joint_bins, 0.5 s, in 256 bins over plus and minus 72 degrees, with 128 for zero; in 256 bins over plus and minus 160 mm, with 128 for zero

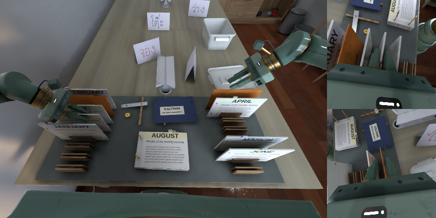R joints 92 54 -98 76 -72 78 76, 544 -265 945, 0 64 -77, 100 1 1, 26. L joints 71 80 -86 105 -76 66 79, 401 313 896, 1 -64 -77, -100 -1 -1, 18. Torso joints 318. Base. Head 2 56. Camera 145 2 1342, 56 2 -83, 3 -100 0

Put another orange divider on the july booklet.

128 128 128 128 128 128 128 59 130 129 129 130 127 130 129 0 128 128 128 128 128 128
